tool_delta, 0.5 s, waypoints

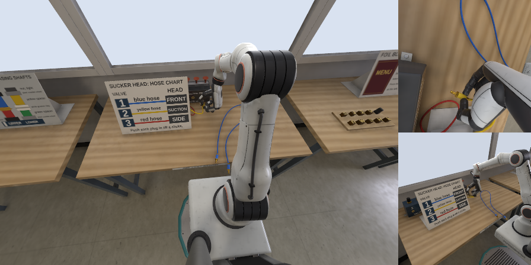R 17 613 609, -74 67 4, 60 69 -41, 0, tips 24 50 154, 26 78 156, 9 65 88, -15 61 79, -31 60 72. Base. Camera 1518, 0 83 56, 100 0 0

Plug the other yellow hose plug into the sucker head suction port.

R518471555481497458500t503516493i503484491m500500500r500501500l501500500 B500500500
